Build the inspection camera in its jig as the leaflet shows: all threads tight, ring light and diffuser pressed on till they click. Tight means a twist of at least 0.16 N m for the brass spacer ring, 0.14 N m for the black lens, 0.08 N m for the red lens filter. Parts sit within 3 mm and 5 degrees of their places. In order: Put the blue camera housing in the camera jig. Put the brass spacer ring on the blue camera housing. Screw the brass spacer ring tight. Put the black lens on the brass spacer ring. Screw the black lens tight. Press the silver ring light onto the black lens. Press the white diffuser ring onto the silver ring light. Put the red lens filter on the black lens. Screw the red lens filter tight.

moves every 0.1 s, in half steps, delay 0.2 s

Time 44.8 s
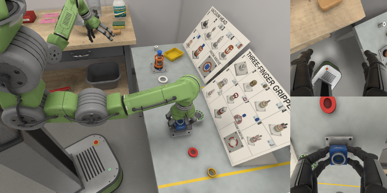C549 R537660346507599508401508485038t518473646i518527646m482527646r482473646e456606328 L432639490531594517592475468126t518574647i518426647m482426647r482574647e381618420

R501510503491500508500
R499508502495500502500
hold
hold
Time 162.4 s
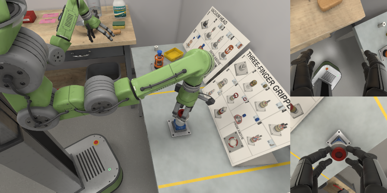C549 R537641348500600500454500411035t518474646i518526647m482526646r482474646e464596331 L432639490531594517592475468126t518574647i518426647m482426647r482574647e383623423

R496498499500410500500
R498500499500434500500
R500498500500464500500
hold
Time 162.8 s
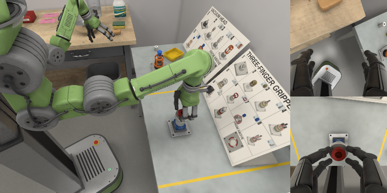C549 R537641348500600500527500404035t518474646i518526647m482526646r482474646e464595331 L432639490531594517592475468126t518574647i518426647m482426647r482574647e382622422

R498498499
hold
Rt500502500i500497500m500498500r500502500
Rt500504500i500495500m500492500r500507500
R498498499500502500500i500495500m500496500r500509500
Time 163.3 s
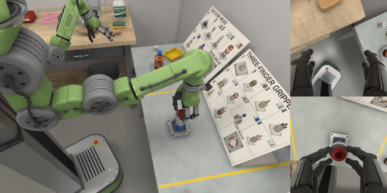C549 R537641347500600500533500405035t518474646i518526647m482526646r482474646e464595331 L432639490531594517592475468126t518574647i518426647m482426647r482574647e382622422

R498500499500504500500t500504500i500495500m500496500r500504500
R498500499500504500500t500504500i500495500m500496500r500504500
R499500497500506500500t500504500r500499500
R499500497500510500500t501500500i500499500m500499500r500501500
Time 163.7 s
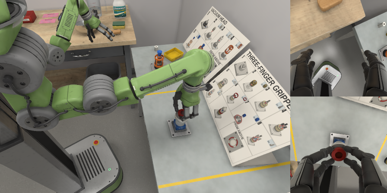C549 R537641348500600500531500405025t518479646i518520647m482521646r482481646e464595331 L432639490531594517592475468126t518574647i518426647m482426647r482574647e382622422

R498500499500528500500t500504499i500493498m500494498r500507498
R498500499500550500500t500508497i500488495m500489495r500513495
R498500499500576500500t500509497i500486495m500487495r500514495
R498498499501598498500t500508497i500486494m500487495r500513495
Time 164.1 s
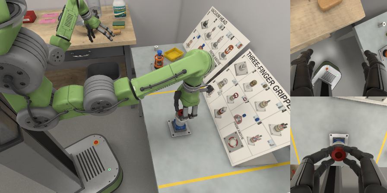C549 R537642347500600500516500401021t518481646i518518646m482519646r482482646e464596331 L432639490531594517592475468126t518574647i518426647m482426647r482574647e382622422

R498498499500610500500t500508497i500485494m500487495r500514495
R496498499500612500500
R498498499500612500500m500488496e502508501
R498498499500612500500
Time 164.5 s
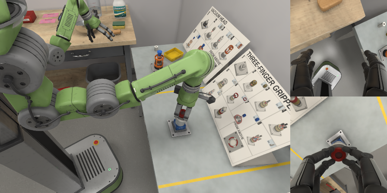C549 R537642347500600500440500420017t519483646i518516646m482517645r482483645e465601331 L432639490531594517592475468126t518574647i518426647m482426647r482574647e382622422

R498498499500612500500e502500501
R498498499500612500500e502498501
R498498499500612500500e502498501
R498498499500614500500e502498501
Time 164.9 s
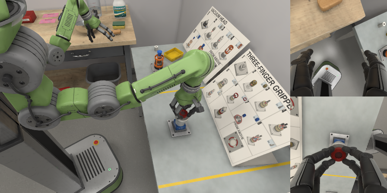C549 R537642347500600500402500479017t519483645i518516646m482517645r482483645e465601331 L432639490531594517592475468126t518574647i518426647m482426647r482574647e382622422

R498498499500612500500e502498501
R498498499500612500500e502498501
R498498499500612500500e502498501
R498498499500614500500
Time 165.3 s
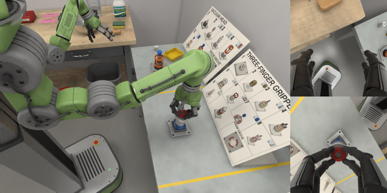C549 R537642347500600500418500557017t519483645i518516646m482517645r482483645e465601331 L432639490531594517592475468126t518574647i518426647m482426647r482574647e382622422

R498498499502612501500e506504502
R498498499500612500500e504498501
R498498499500614500500e502496501
R498498499500614500500e504500501
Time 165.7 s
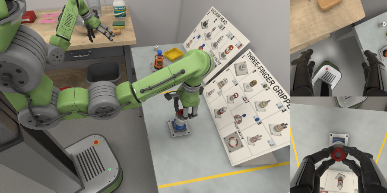C549 R537642347500600500495500600017t519483645i518516646m482517645r482483645e465602331 L432639490531594517592475468126t518574647i518426647m482426647r482574647e382622422

R498498499502612501500e504502499
R498498499500612500500e502500501
R496498499500612500500e502500501
R496500499500608500500e502502501
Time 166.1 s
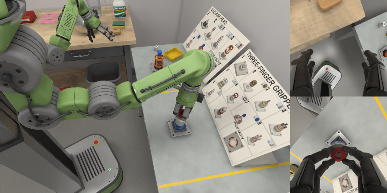C549 R537642347500600500562500578017t519483645i518516646m482517645r482483645e465602331 L432639490531594517592475468126t518574647i518426647m482426647r482574647e382622422

R498500499500590500500e502500501
R498498499500566500500
R498498499501536498500
hold
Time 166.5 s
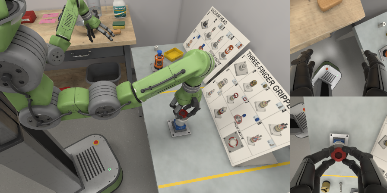C549 R537642347500600500598501519017t519483645i518516646m482517645r482483645e465602331 L432639490531594517592475468126t518574647i518426647m482426647r482574647e382622422

hold
hold
Rt500504499i500493498m500494498r500508498
R498498499500498500500t500499500i500499500m500499500r500501500
R498498499500496500500i500501500m500501500r500499500
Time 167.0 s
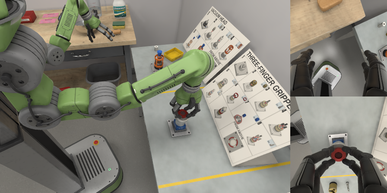C549 R537642347500600500600500509017t519483645i518516646m482517645r482483645e465603331 L432639490531594517592475468126t518574647i518426647m482426647r482574647e382622422

R498498499500490500500t500498500i500501500m500502500r500498500e498490499 Le502502501
R498498499500472500500t500498500i500502500m500502500r500498500
R496498499500450500500t500497500i500503500m500503500r500498500
R498498499500422500500t500494500i500506500m500506500r500495500
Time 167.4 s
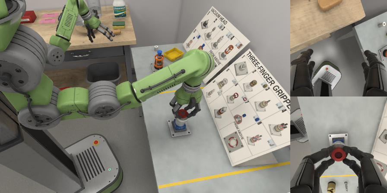C549 R537642347500600500599500515022t519481646i518519646m482519646r482481646e465602331 L432639490531594517592475468126t518574647i518426647m482426647r482574647e382622422

R498498499502400501500i500507499m500507500r500495500
R498498499500390500500i500505500
R499498497500388500500t500499501m500502501
R498498499500388500500i500500501
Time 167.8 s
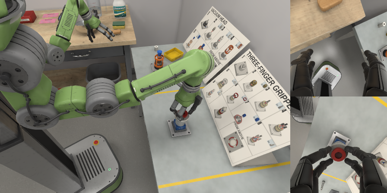C549 R537642347500600500573500568033t519475646i518524646m482524646r482476646e465599331 L432639490531594517592475468126t518574647i518426647m482426647r482574647e382622422

R498498499500388500500e500496500
R498500499500388500500e502506501
R499498497500388500500e502506501
R498496499501386498500
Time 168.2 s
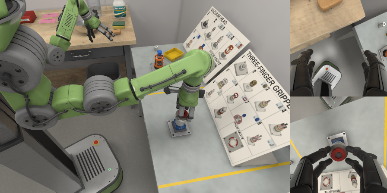C549 R537642347500600500501500600035t519475647i518526647m482526647r482475646e464596331 L432639490531594517592475468126t518574647i518426647m482426647r482574647e382622422

R498498499500386500500e500498500
R498500499500388500500e502502501
R498500499500388500500e502502501
R498498499500388500500e500500500
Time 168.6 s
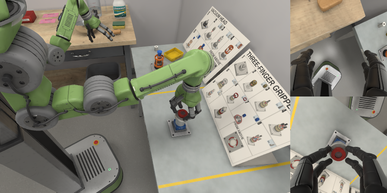C549 R537642347500600500427500568034t519475647i518525647m482526647r482475646e464596331 L432639490531594517592475468126t518574647i518426647m482426647r482574647e382622422

R498498499500388500500e502502501
R498498499500386500500e502502501
R499500497500386500500
R499500497501388498500e500500500 Le502498501
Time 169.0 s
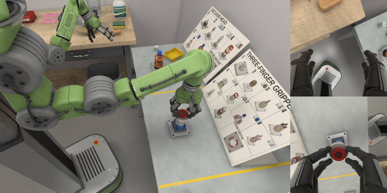C549 R537642348500600500400500494034t519475647i518525647m482525647r482475646e464596331 L432639490531594517592475468126t518574647i518426647m482426647r482574647e382623422

R496498499501388498500e500504500
R496498499500386500500e502502501
R498498499500386500500e502500501
R498500499500386500500e502504501 Le502498501
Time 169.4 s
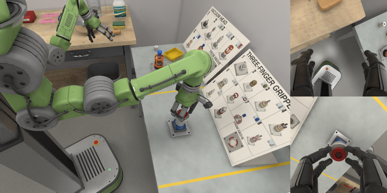C549 R537642347500600500445500416034t519475647i518525647m482525647r482475646e464596331 L432639490531594517592475468126t518574647i518426647m482426647r482574647e382622422

R498498499500392500500
R498498499500410500500
R498498499500434500500
R498500499500464500500
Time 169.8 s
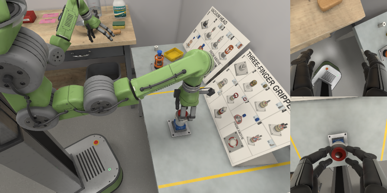C549 R537642347500600500511500401034t519475647i518525647m482525647r482475646e464596331 L432639490531594517592475468126t518574647i518426647m482426647r482574647e382622422

hold
R499498497
hold
Rt499503500i500497500m500497500r500502501e502520501
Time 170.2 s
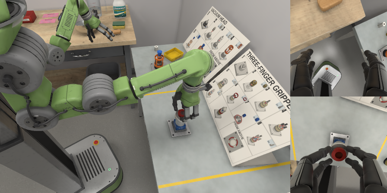C549 R537642348500600500533500406034t519475647i518525647m482525647r482475646e463594331 L432639490531594517592475468126t518574647i518426647m482426647r482574647e382622422

Rt499506500i500495500m500495500r500504501
R498498499502502501500i500495500m500495500
Rt500506500i500495500m500495500r500505500
R498500499500504500500t500501500i500495500m500495500r500506500
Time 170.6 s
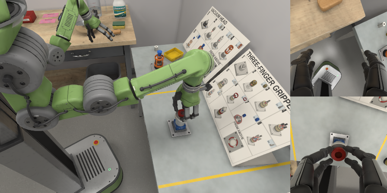C549 R537642347500600500533500406028t518479647i518522647m482523647r482477647e464595331 L432639490531594517592475468126t518574647i518426647m482426647r482574647e382622422

R498500499501506498500t500504498i500495498m500495498r500505498
R498500499500510500500t500507497i500491496m500491496r500509496
R499500497500528500500t500509497i500490496m500489496r500510496
R498500499500550500500m500491497
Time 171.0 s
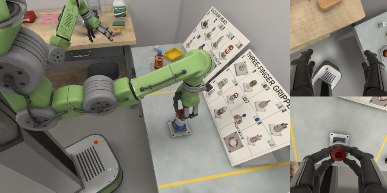C549 R537642347500600500529500404022t518481647i518519647m482519646r482481647e464596331 L432639490531594517592475468126t518574647i518426647m482426647r482574647e382622422

R498498499500578500500
R498498499500598500500i500490497m500490497r500510497
R498498499500610500500t500508497i500488496m500488496r500511496
R496498499500612500500t500509496i500486495m500486495r500513495
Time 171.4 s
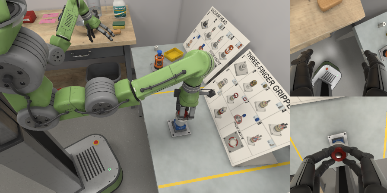C549 R537642347500600500486500401019t518483646i518518646m482518646r482483646e464598331 L432639490531594517592475468126t518574647i518426647m482426647r482574647e382622422

R498498499500612500500m500487495e502506501
R498498499500612500500
R498498499500612500500e504502501
R498498499500614500500e502500501
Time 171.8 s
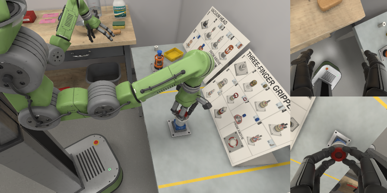C549 R537642347500600500419500442017t519484646i518517646m482517645r482483646e465601331 L432639490531594517592475468126t518574647i518426647m482426647r482574647e382622422

R498498499500614500500e504498501
R498498499500612500500e504498501
R498498499500612500500e504496501
R498498499500612500500e504498501
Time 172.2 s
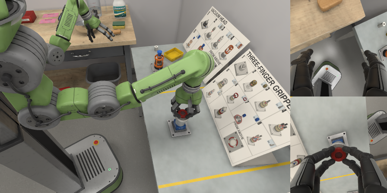C549 R537642347500600500402500520017t519484645i518517646m482517645r482483646e465602331 L432639490531594517592475468126t518574647i518426647m482426647r482574647e382622422

R498498499500612500500e504500501
R498498499500614500500e504500501
R498498499500612500500e504500501
R498498499500612500500e502498501
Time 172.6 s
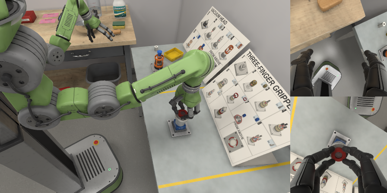C549 R537642347500600500447500585017t519484645i518517646m482517645r482483646e465602331 L432639490531594517592475468126t518574647i518426647m482426647r482574647e382622422

R498498499500612500500e502498501
R498500499500612500500e500500500
R498498499500614500500e500500500
R498498499500614500500e502502501
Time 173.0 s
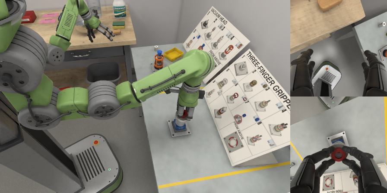C549 R537642347500600500526500597017t519484645i518517646m482517645r482483646e465601331 L432639490531594517592475468126t518574647i518426647m482426647r482574647e382622422

R498500499500614500500e502502501
R498498499500608500500e500500500
R496498499502590501500
R498500499503566499500e502504501
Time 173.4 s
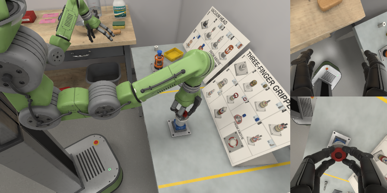C549 R537642347500600499588500547017t519484645i518517646m482517645r482483646e465602331 L432639490531594517592475468126t518574647i518426647m482426647r482574647e382622422

R498500499501536498500
hold
Rt499505498i501492497m501493497r501508497
R498498499i501492497m501493497r501508497
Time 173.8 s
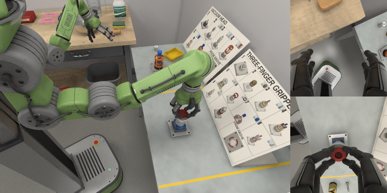C549 R537642347500600500600500508017t519484645i518517646m482517645r482483646e465602331 L432639490531594517592475468126t518574647i518426647m482426647r482574647e382622422

Rt499504499i501494498m501494498r501506498
Rt500502499i500498499m500497499r500502499
R498498499500498500500t501500500i500501500m500499500r500499500
R498498499500494500500t500499500m500501500
R498498499500490500500t500498500i500501500m500501500r500498500
R498498499500474500500t500498500i500502500m500502500r500498500
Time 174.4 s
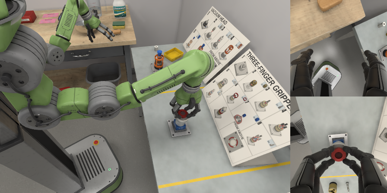C549 R537642347500600500600500510020t519482646i518519646m482518646r482481646e465602331 L432639490531594517592475468126t518574647i518426647m482426647r482574647e382622422

R498498499500452500500t500495500i500505500m500505500r500495500
R498498499500424500500t500493500i500506500m500507500r500495500
R498498499500400500500t499495501m500507501r500496501
R499498497500390500500i500503501m500503501
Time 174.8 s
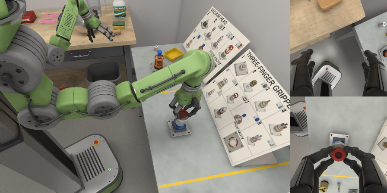C549 R537642347500600500594500535027t519479646i518522646m482521646r482478646e465601331 L432639490531594517592475468126t518574647i518426647m482426647r482574647e382622422

R497498497500388500500
R496498499500388500500
R498498499500390500500e500494500
R498498499500390500500
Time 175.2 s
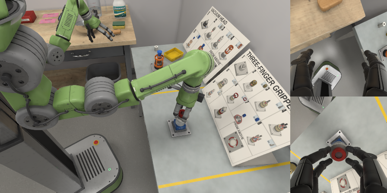C549 R537642347500600500541500591035t518475647i518526647m482526647r482475647e464597331 L432639490531594517592475468126t518574647i518426647m482426647r482574647e382622422

R498498499500388500500e502500501
R498498499500388500500e502502501
R498500499501388498500e502504501
R498498499500388500500e502504501 Le502498501
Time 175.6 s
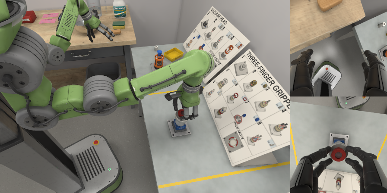C549 R537642347500600500462500592035t518475647i518526647m482526647r482475647e464596331 L432639490531594517592475468126t518574647i518426647m482426647r482574647e382622422

R499498497500388500500
R498498499500388500500e502500501 Le500498500
R498500499500388500500e502502501
R498498499501388498500e502502501
